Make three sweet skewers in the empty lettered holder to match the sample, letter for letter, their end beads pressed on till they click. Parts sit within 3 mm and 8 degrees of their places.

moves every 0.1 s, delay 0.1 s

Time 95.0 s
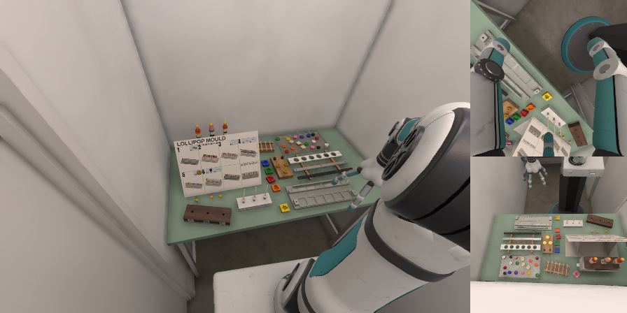C546 R604642341500600500401500487158t500410647i585472647m553573647r447573647l415472647e543535273

hold
B501498502
B504491506
R501500500 B508482513
B512474519
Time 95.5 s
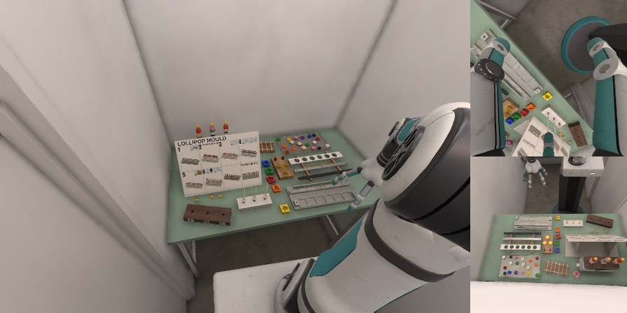C545 R605641341500600500401500487158t500410647i585472647m553573647r447573647l415472647e545535273

B516466525
B520458531
B523452536
B526447540
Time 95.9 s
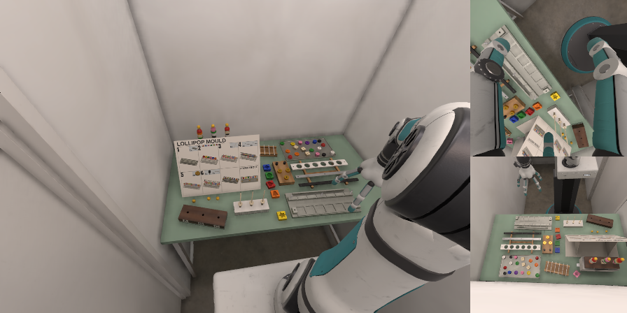C546 R604642341500600500401500487158t500410647i585472647m553573647r447573647l415472647e544535273

B528443543
B530440546
B531438547
B531437547
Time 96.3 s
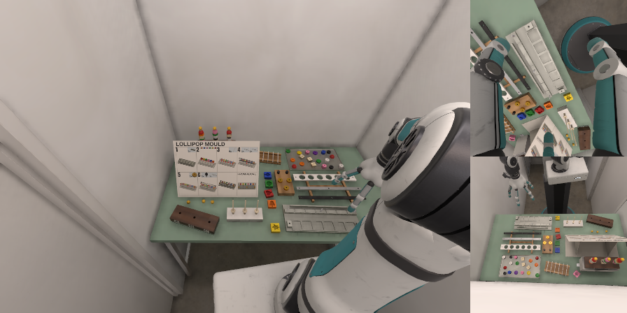C546 R604642341500600500401500487158t500410647i585472647m553573647r447573647l415472647e543535273

B531438547
B530440546
B528443543
B525447540
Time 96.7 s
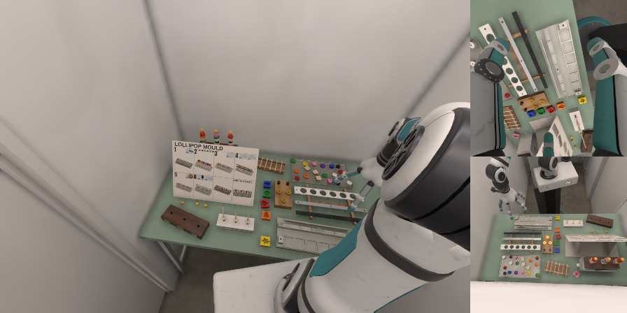C546 R604642341500600500401500487158t500410647i585472647m553573647r447573647l415472647e543535272

B523452536
B520458532
R498499499 B516466526
B512474520
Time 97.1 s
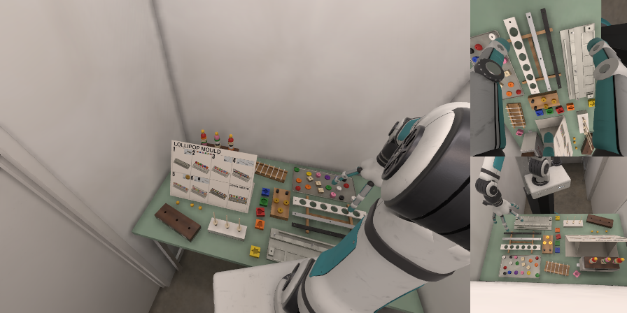C546 R604642341500600500401500487158t500410647i585472647m553573647r447573647l415472647e542535272

B508482513
B504490507
hold
hold
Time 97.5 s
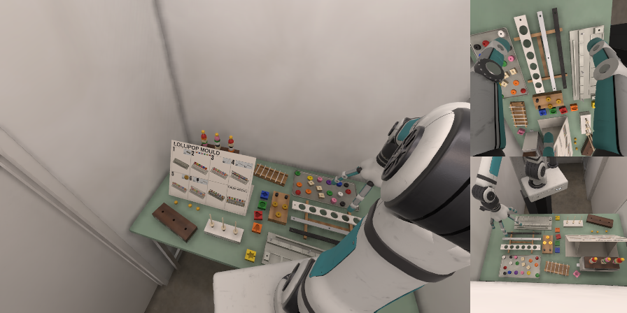C546 R604642341500600500401500487158t500410647i585472647m553573647r447573647l415472647e542535272

hold
hold
hold
R497500502500501500500
